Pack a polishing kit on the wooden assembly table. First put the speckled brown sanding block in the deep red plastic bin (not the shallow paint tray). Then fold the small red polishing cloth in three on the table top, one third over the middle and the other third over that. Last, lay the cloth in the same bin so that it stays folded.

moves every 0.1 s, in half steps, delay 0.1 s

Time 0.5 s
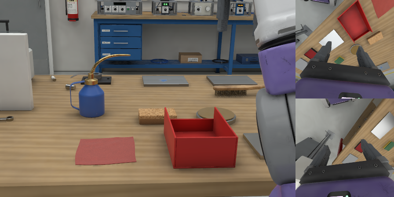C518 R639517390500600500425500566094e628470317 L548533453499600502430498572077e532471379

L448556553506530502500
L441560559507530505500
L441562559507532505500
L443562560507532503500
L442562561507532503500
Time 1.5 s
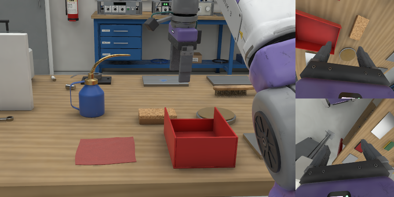C518 R639517390500600500425500566094e628470317 L518567485498599514488486598077e527494403

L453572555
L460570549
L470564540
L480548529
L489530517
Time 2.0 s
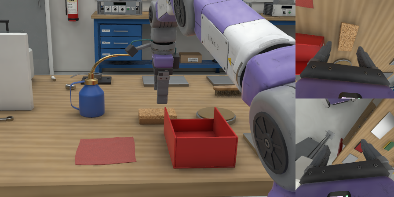C518 R639517390500600500425500566094e628470317 L509584496499599515493485599077e524517415

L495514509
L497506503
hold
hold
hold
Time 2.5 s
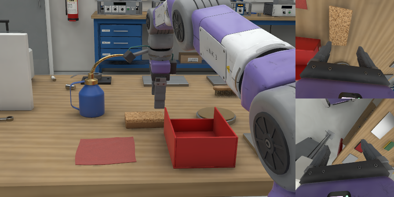C518 R639517390500600500425500566094e628470317 L508586498499599515493485599077e524520416

hold
L495500496500500500505
L488500493498500499500
L474500484494496500500
L464504477492494499500
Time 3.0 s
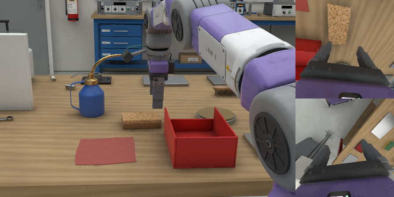C518 R639517390500600500425500566094e628470317 L505586496499599513492487599082e523521415

L459502473492494499500
L459502473492496499500
L471500480494496500500
L483504487
L491502495
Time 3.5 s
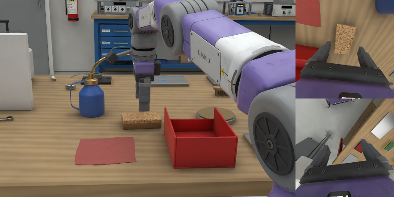C518 R639517390500600500425500566094e628470317 L496587490499600507488492599082e519523414

L496500499498500499500
hold
hold
L500506500
L500516500
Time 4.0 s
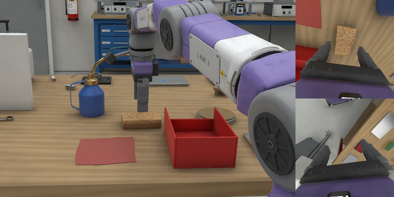C518 R639517390500600500425500566094e628470317 L496587490499600507488493599082e518524415

L499530502
L499542502
L500548500
L500544500
L499534502
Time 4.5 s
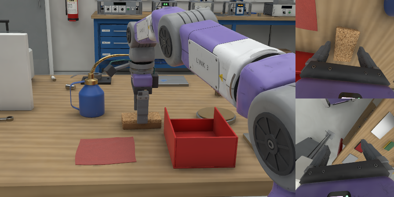C518 R639517390500600500425500566094e628470317 L496597490499600507488493599082e518528415

L501520503
L502510501
hold
hold
hold
L500500500500500500460
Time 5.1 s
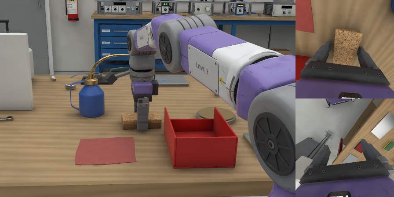C518 R639517390500600500425500566094e628470317 L496601491499600507488493599082e518531416

L500500500500500500460
L500500500500500500460
hold
hold
L500500500500500500460
L500500500500500500490
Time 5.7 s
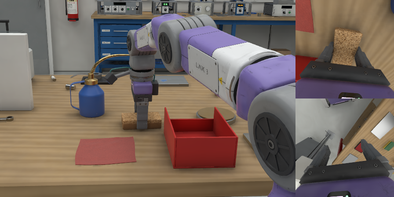C518 R639517390500600500425500566094e628470317 L496601491499600507488493599062e518531416

L500500500500500500490
L500498500500500500490
L500490500
L500476500
L501456498
L502436494
L503414493
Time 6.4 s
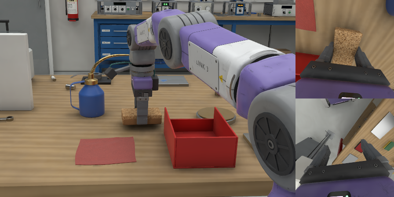C518 R639517390500600500425500566094e628470317 L496594490499600507488493599062e518525415

L506408490500496500500
L517436479500478500500
L530470467500460500500
L538486457500448500500
L543492450500440500500
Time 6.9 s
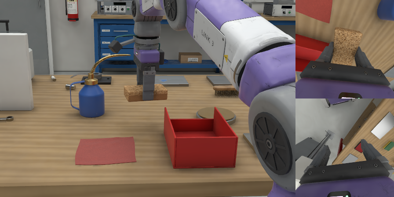C518 R639517390500600500425500566094e628470317 L501578484498600507467493594062e521504408

L547496445498434499500
L550498442498432499500
L550498442498432499500
L549498444500432500500
L549498444500432500500
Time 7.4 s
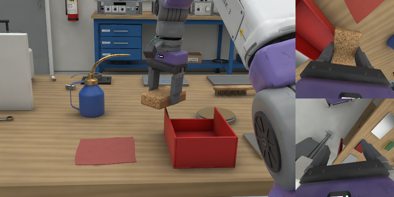C518 R639517390500600500425500566094e628470317 L513577469494600504418493557062e528487398

L549498444498432499500
L545496449498436499500
L539496455500444500500
L530498467500458500500
L519500477498472499500
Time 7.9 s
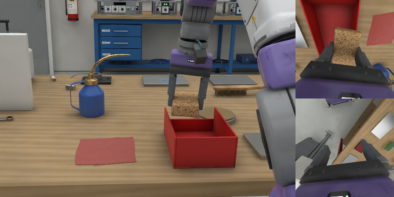C518 R639517390500600500425500566094e628470317 L525576455493600501400493503062e533479390

L511500489498486499500
L504500495
L501500498500498500500
hold
hold
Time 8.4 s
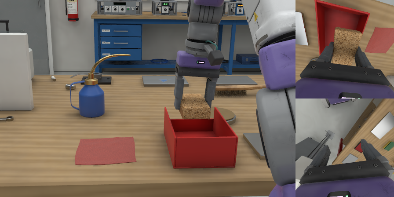C518 R639517390500600500425500566094e628470317 L527576453493600499400493493062e533478389

L500508500
L500520500500498500500
L500540500
L500556500
L502566501
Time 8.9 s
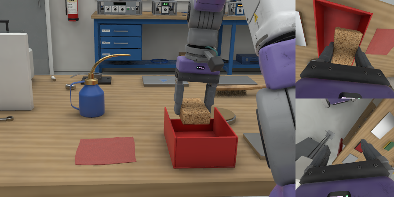C518 R639517390500600500425500566094e628470317 L527582453493600499401493492062e534481393

L500566500
L500556500
L500544500
L500530500
L500520500500498500510
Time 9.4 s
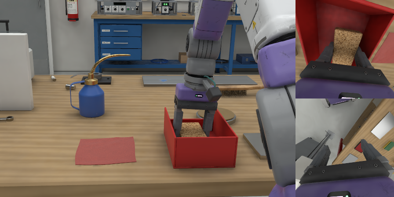C518 R639517390500600500425500566094e628470317 L527598453493600499401493493062e536487400

L500510500500498500506
hold
L500500500
hold
hold
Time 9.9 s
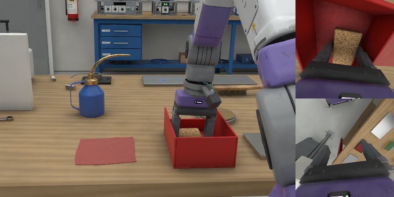C518 R639517390500600500425500566094e628470317 L527599453493600499401493492068e536488400

hold
hold
L500490500
L500478500
L500460500
L498442499
